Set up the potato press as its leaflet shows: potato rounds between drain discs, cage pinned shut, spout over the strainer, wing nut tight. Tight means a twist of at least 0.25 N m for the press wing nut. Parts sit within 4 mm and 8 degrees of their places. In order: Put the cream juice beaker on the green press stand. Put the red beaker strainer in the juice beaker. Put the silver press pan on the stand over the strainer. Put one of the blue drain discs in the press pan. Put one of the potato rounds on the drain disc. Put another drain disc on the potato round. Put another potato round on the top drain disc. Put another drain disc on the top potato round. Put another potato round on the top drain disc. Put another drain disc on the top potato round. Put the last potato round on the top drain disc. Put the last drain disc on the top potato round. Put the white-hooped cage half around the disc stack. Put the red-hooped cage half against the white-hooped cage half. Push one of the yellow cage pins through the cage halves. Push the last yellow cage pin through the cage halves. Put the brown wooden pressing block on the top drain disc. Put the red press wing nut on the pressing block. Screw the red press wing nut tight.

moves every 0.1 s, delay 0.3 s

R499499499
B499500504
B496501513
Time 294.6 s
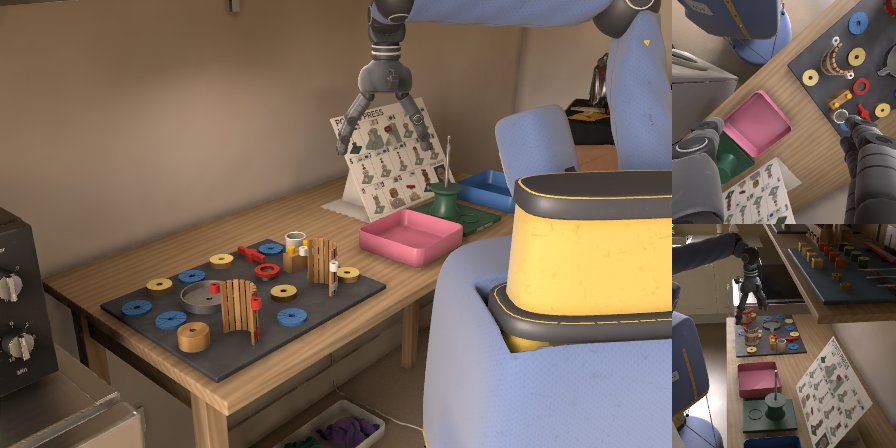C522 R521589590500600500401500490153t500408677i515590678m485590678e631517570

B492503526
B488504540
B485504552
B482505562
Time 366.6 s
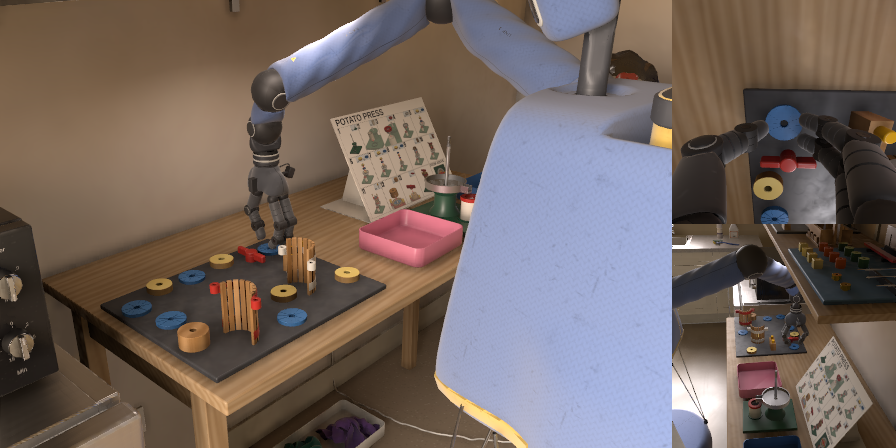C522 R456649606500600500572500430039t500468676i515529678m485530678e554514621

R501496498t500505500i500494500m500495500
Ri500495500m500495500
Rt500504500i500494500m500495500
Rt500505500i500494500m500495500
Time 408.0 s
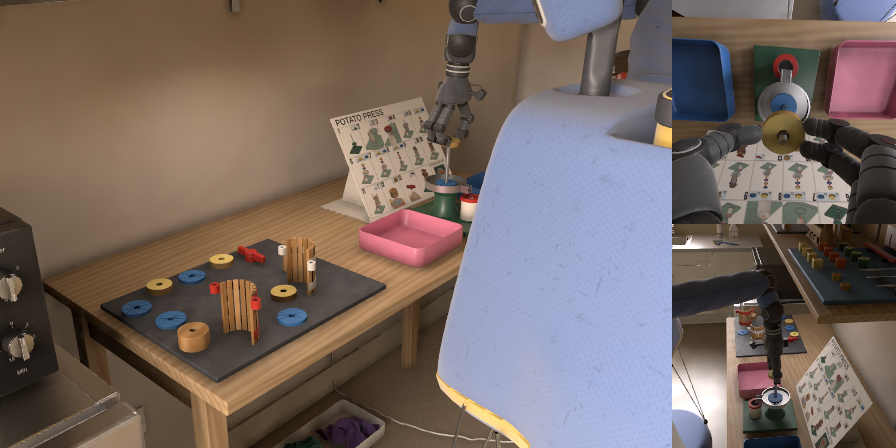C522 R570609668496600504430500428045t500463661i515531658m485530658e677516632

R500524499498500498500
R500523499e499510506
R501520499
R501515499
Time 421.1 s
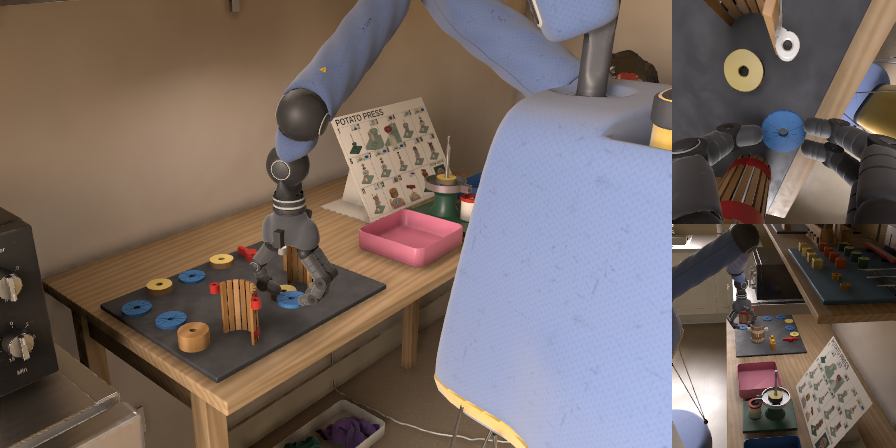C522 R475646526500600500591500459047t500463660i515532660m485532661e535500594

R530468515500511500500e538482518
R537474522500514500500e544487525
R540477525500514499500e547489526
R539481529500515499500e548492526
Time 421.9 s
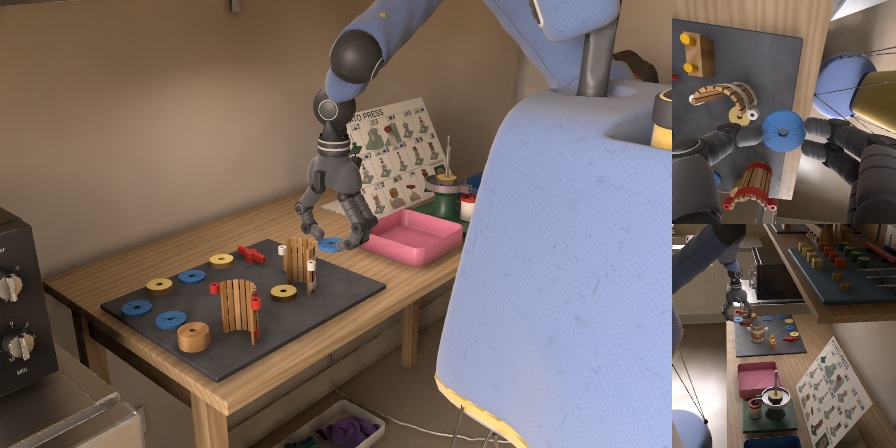C522 R496623539499600500577501437047t500463660i515532660m485532661e564486606

R526491539500518499500e545504520
R525491539501518499500e545504519
R525491538501518499500e544505516
R525491538501517499500e546505514
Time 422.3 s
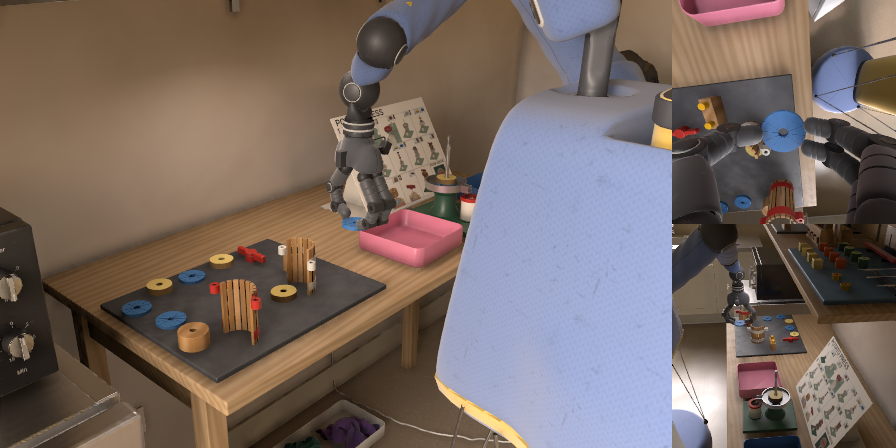C522 R507619555499600500559500419047t500463660i515532660m485532661e584486616

R525489540501517499500e548505513
R525489539501518499500e547506511
R524488538501518499500e545507509
R524489538501517499500e544507508
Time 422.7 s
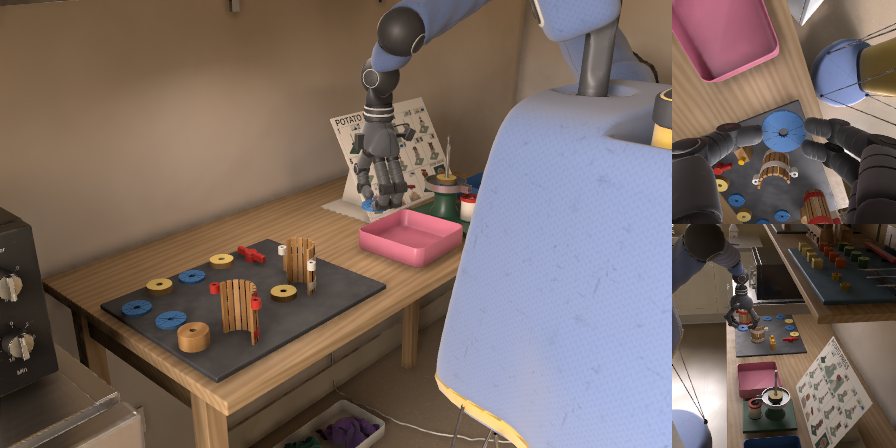C522 R518615572499600500536500407047t500463660i515532660m485532661e604487624

R524490538501517499500e542508507
R524491539501518499500e541509506
R524490541501518499500e541511505
R525491540501518499500e540511504
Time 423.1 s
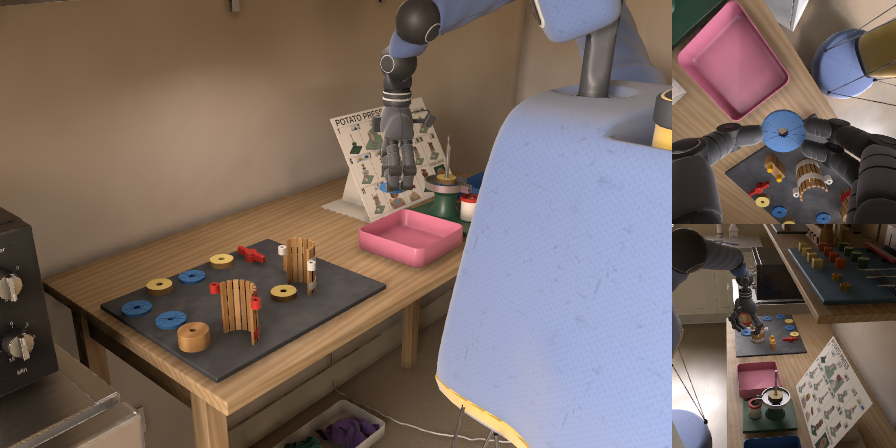C522 R528611589500600499512500401047t500464660i515532660m485532661e623490628

R526491539501517499500e538511503
R526489539501517499500e536511502
R524489538501518499500e533510501
R522489538501518500500e529510500
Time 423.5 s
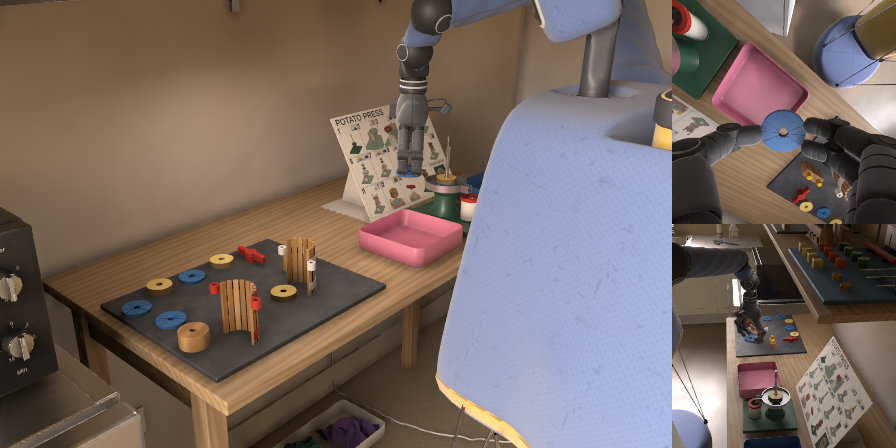C522 R539608606500600499486499401047t500464660i515532660m485532661e641495630

R522491539501518499500e526511500
R524490541502517499500e526512499
R525490541502516500500t500506497i500496500m500496499e527512499
R526490542503515501500e529513498
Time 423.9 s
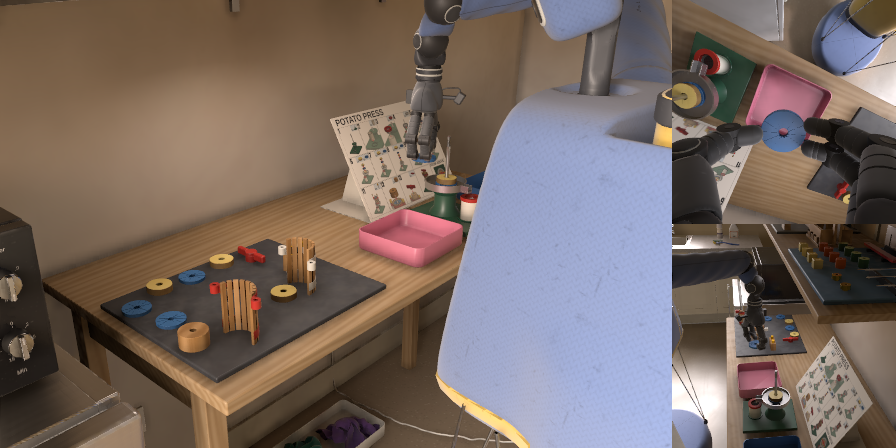C522 R549604623499600499461499408047t500464660i515532660m485532661e655499630

R527491545503513502500e529515498
R527492547504512502500e528517498
R525493547504511502500e524516499
R520496544503508501500e516513501
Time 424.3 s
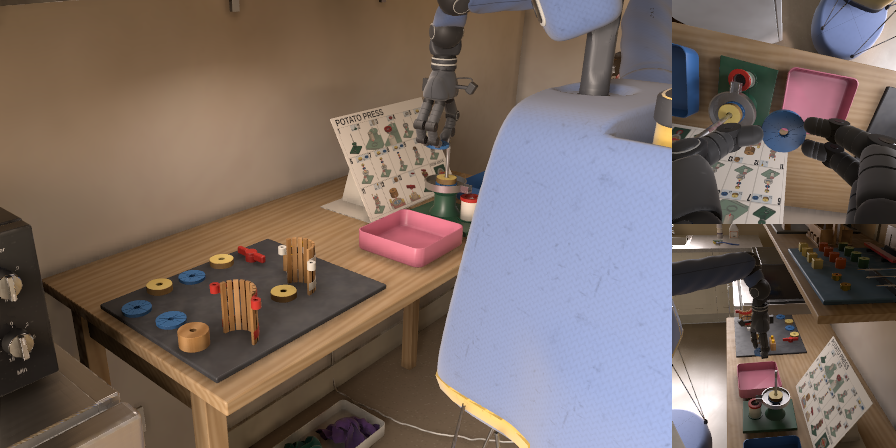C522 R559601641498600500441499419047t500464660i515532661m485533661e667504630

R513497540502505500500e507509502
R507500531502502500500e500505503
R503501521
R501499510
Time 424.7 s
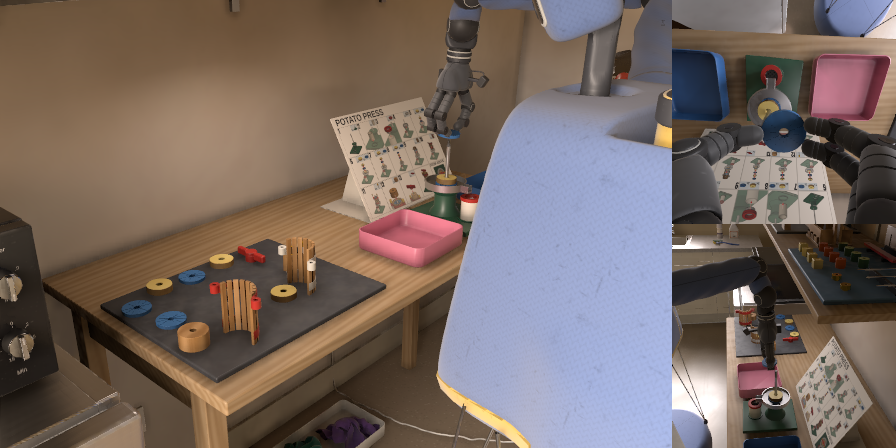C522 R569599661495600503431499428047t500464659i515532662m485533661e677510629

hold
R499498499
hold
hold
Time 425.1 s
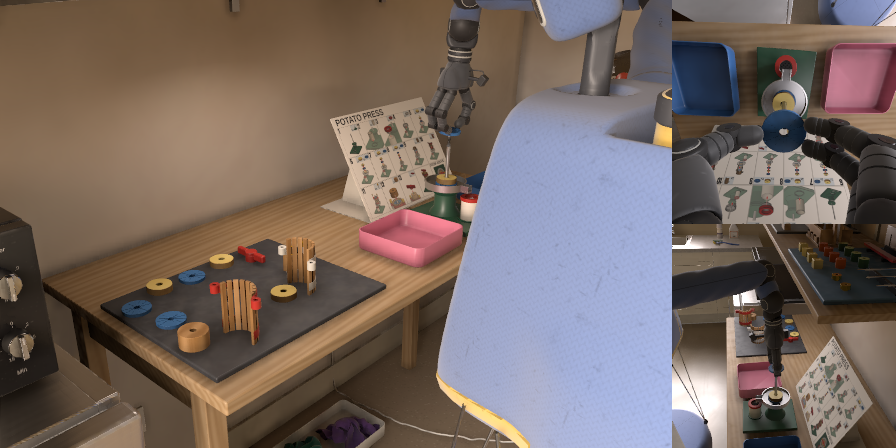C522 R570600669495600504430499428047t500464659i515532662m485533661e677511630

hold
hold
hold
R500498498
R500497497
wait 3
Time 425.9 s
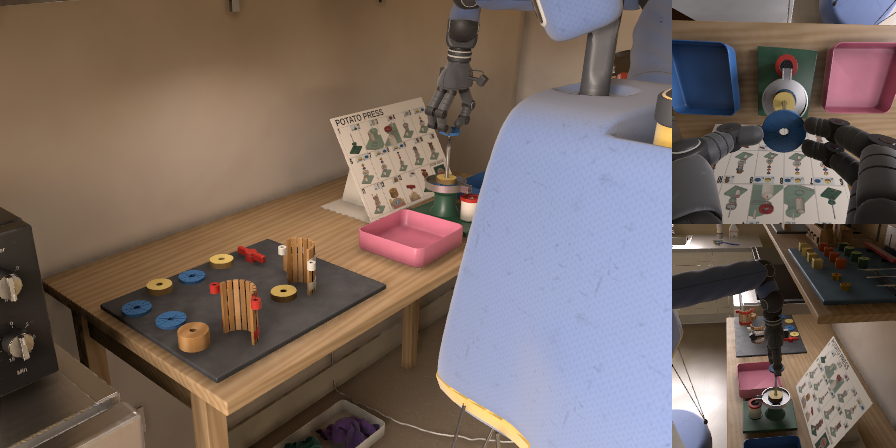C522 R570600669495600505430500428047t500464659i515532662m485533661e677511630

R500502498
R500505497
R500506497
R500504497
R500505498
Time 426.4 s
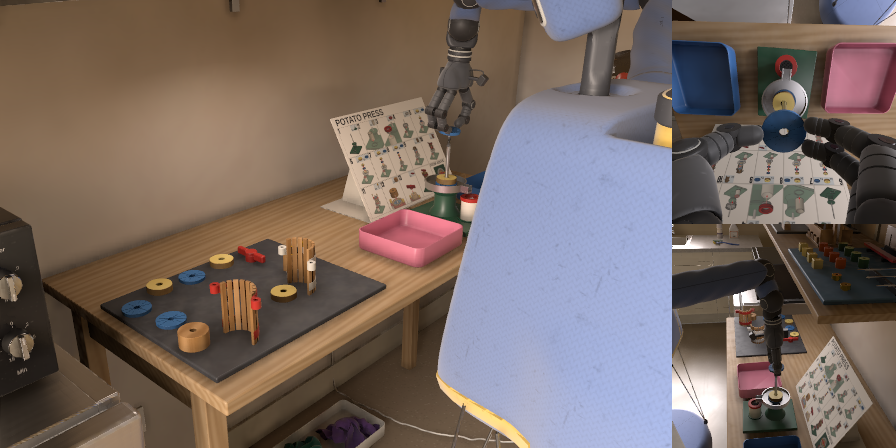C522 R570600668495600505430500428047t500464659i515532662m485533661e677511630

R500507498
R500508498
R501508498
R501506498
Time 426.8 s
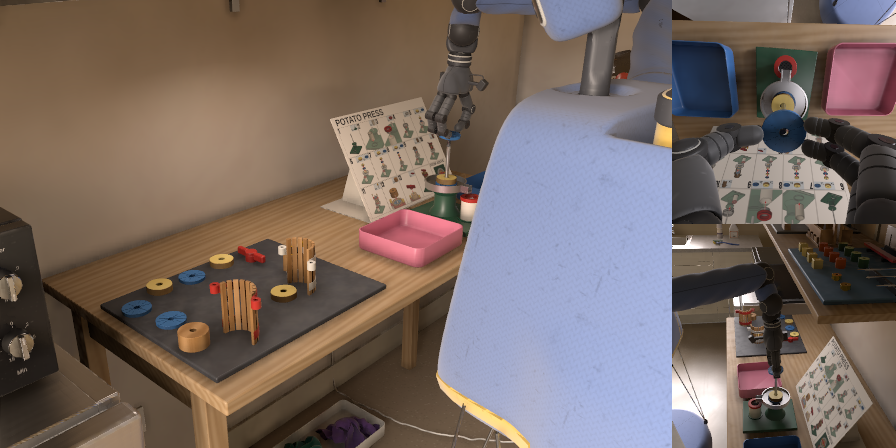C522 R570603668495600505430500428047t500464659i515532662m485533661e678513631

R500503498
hold
hold
R500499498
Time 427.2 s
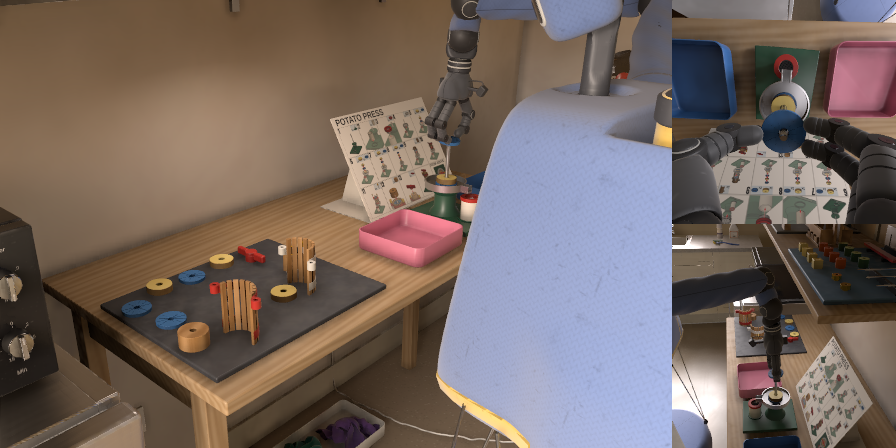C522 R570607668495600505430500428047t500464659i515532662m485533661e678515631

hold
hold
Ri500495498
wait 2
R499502498500500499500
R499506498499500499500
R499511498498500498500e494502504
R500515499498500498500e492502504
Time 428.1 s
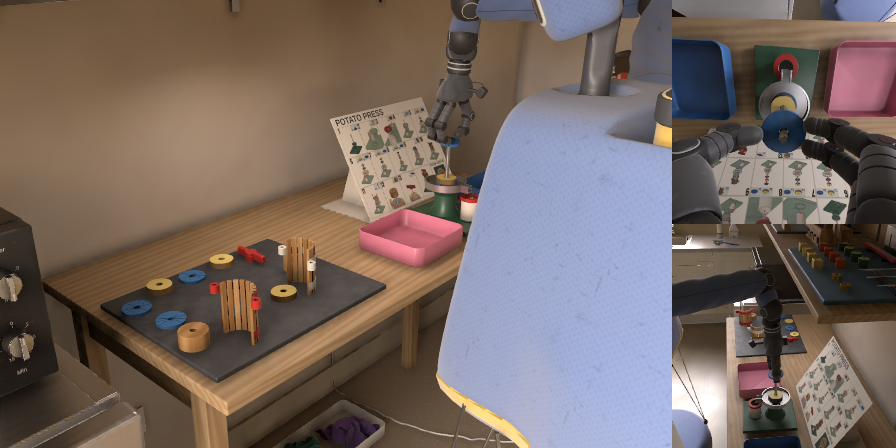C522 R570607668495600505430500428047t500464659i515532662m485533661e678515632

R500520499498500497500
R499523498497500497500
R499524498
R500523498
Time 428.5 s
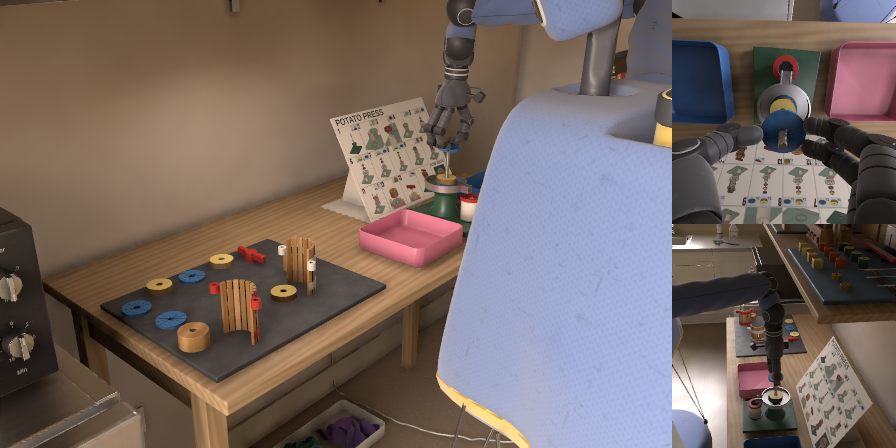C522 R570612668497600503430500428047t500464659i515532661m485533661e675515633

R501519498
R501515498e501508504
R500512498e500505503
R500509499
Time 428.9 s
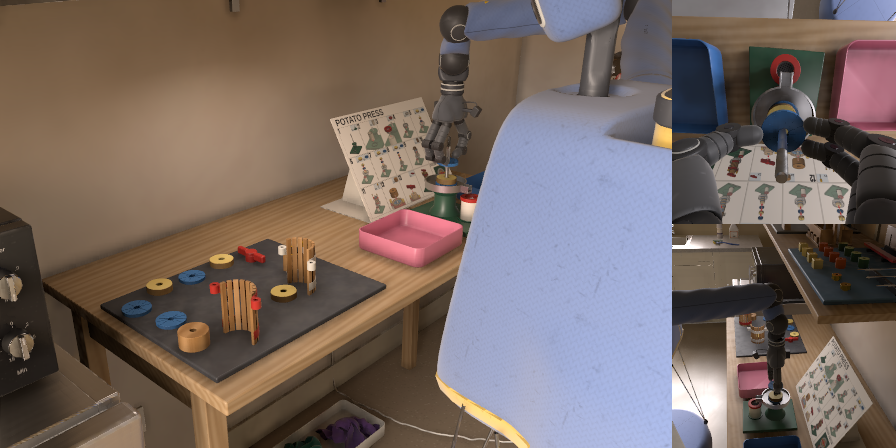C522 R570622668500600500430500428047t500464659i515532661m485533661e672518636

R500505499
hold
hold
hold
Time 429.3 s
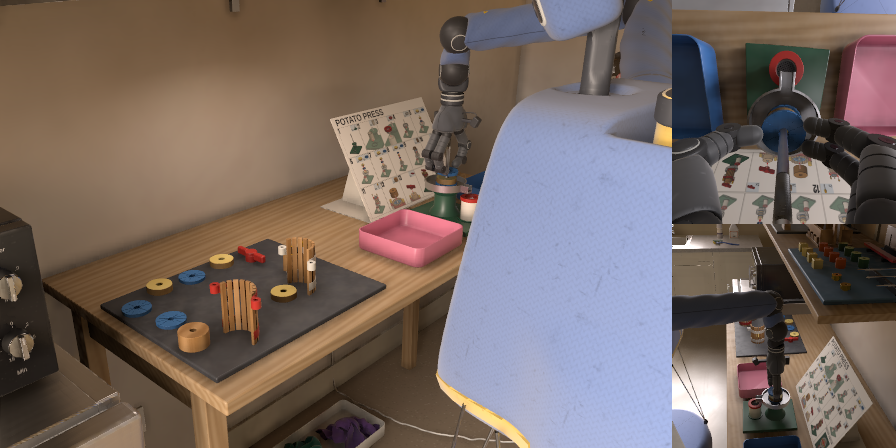C522 R570628668500600500430500428047t500464659i515532661m485533661e672520637

hold
Rt500505498i500496498m500497499
Rt500502500i500499500m500499500
Rt500499501i500501500m500501500
Rt500498504i500502500m500502500
Rt500497505i500504500m500504502
Rt500494509i500509508m500507508
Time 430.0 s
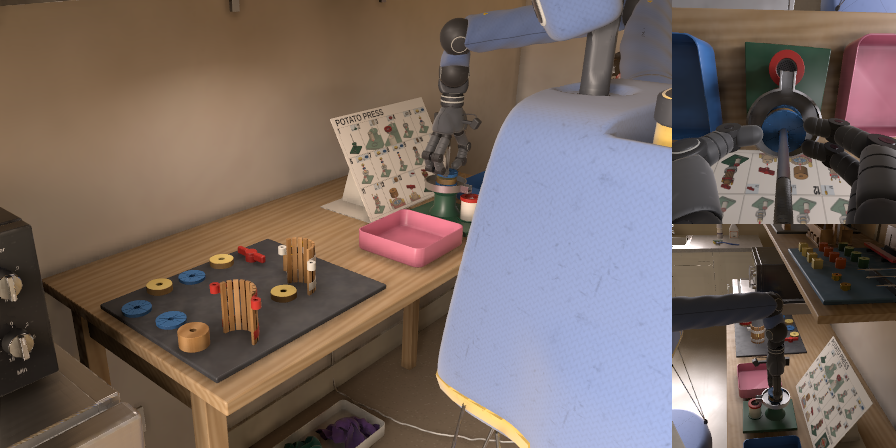C522 R570629668500600500430500428047t500464659i515532661m485533661e672520637

Rt500498504
Rt500498502i500505506
Rm500501502
Rt500498500i500499500
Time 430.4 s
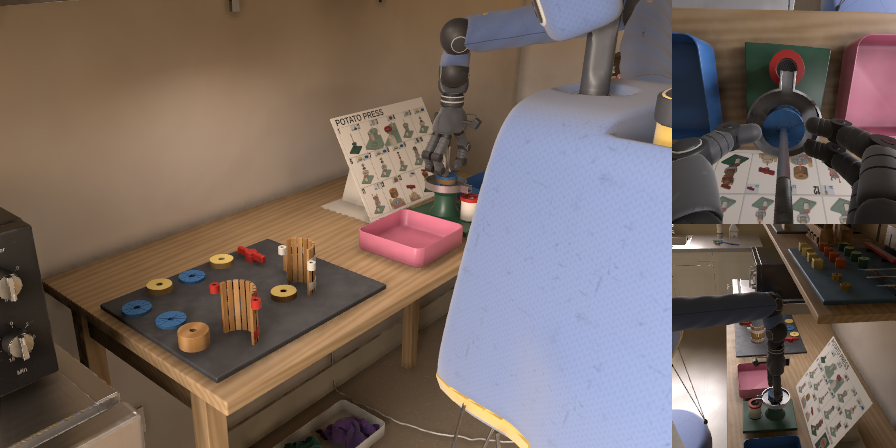C522 R570629668500600500430500428054t500460665i515536663m485537664e672520637

Rt500501499
hold
Rt500501500
Rt500499501
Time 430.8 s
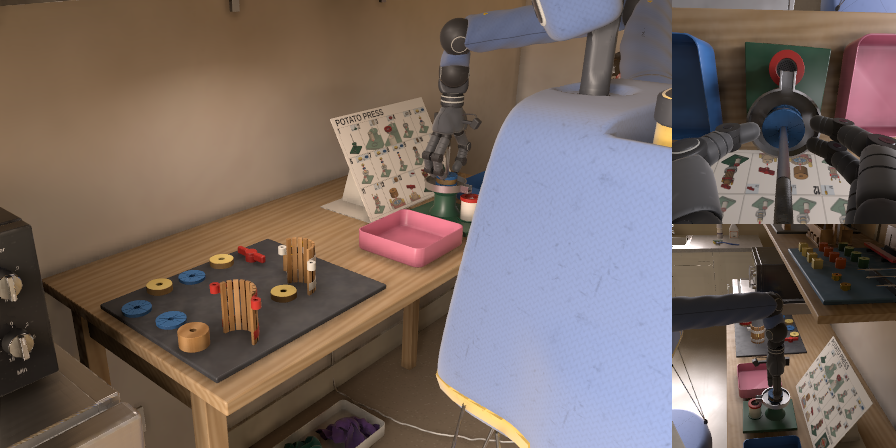C522 R570629668500600500430500428061t500458668i515541669m485541669e672520637

hold
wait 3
R506496492t500502500i500498500m500499500
R512494485t500504499i500496499m500497499
R519491476500499500500t500501500i500499500m500499500
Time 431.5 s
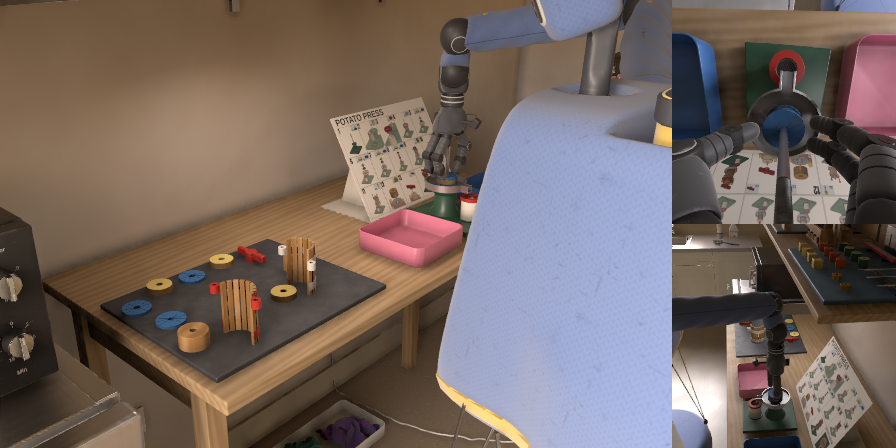C522 R570629668500600500430500428061t500458668i515541669m485541669e672520637

R520490469500497500500t500503499i500498499m500498499e526507491
R509491461500495500500t500504499i500497500m500497500e516501492
R494493454500493499500t500505498i500497499m500496499e500495497
R478497452500492499500t500497499i500502499m500501499e484489503
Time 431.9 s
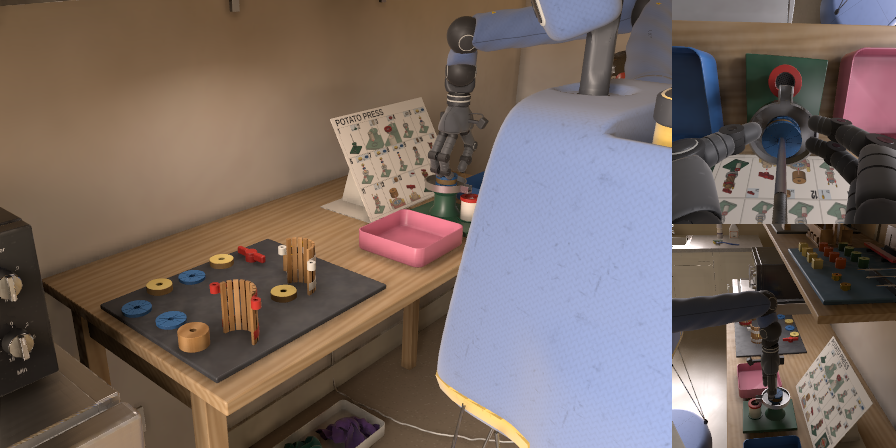C522 R575627663500600500431500428056t500460667i515538669m485539669e678522635

R468499454499492499500e473485506
R463500457499492500500e466483507
R461501460499491500500e462484507
R456501467500489501500e458484507
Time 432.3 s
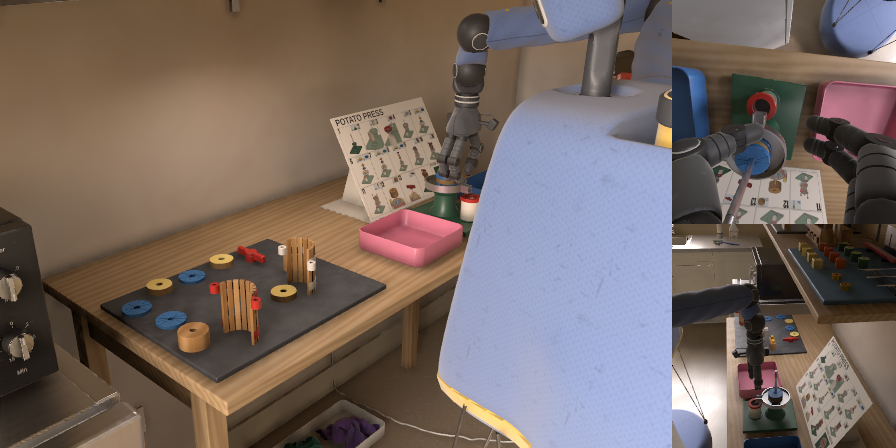C522 R574625646500600501437501422050t500464666i515536668m485536668e680520633

R451503474501486502500e454487507
R448504482502485503500e454489507
R448505485503484504500e454492507
R449506485503485504500e455494505
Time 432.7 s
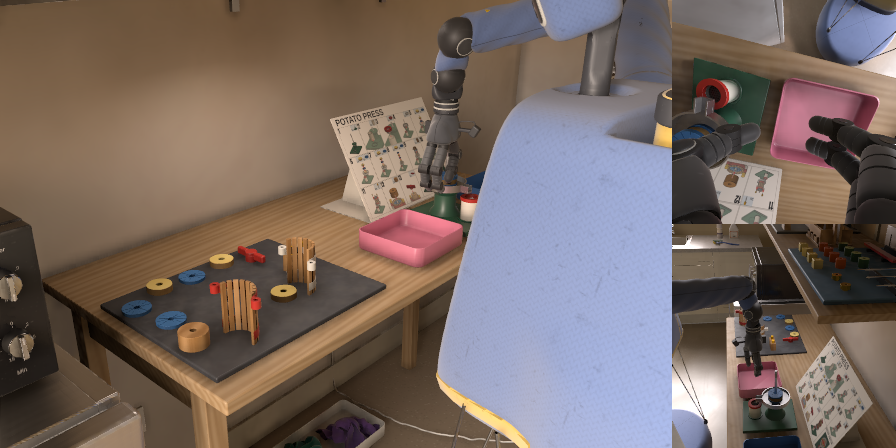C522 R558625630501600502448502414058t500459666i515540667m485539668e662511636

R450505484504484504500
R450505484504484503500
R450505484504484504500
R451508487503485503500e456500501
